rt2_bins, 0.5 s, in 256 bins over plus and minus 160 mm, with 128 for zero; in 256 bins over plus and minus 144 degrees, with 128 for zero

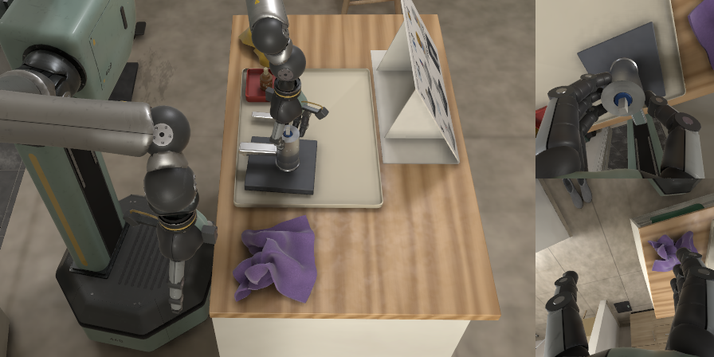R 453 -497 314, 0 0 -100, 0 100 0, 126, tips 0 -75 145, 23 74 147, 0 74 147, -23 74 147. L 531 -17 129, 0 1 -100, -31 -95 -1, 49, tips 0 32 144, 23 -25 146, 0 -35 147, -23 -26 146. Base. Camera 724 -1008 1301, -14 58 -80, 98 21 -2

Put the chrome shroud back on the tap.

0 128 128 128 128 128 128 0 128 128 128 128 128 128 128 128 128 128 128 128 128 128 126 128 128 128 148 128 150 135 128 117 130 128 109 132 128 117 130 128 128 128
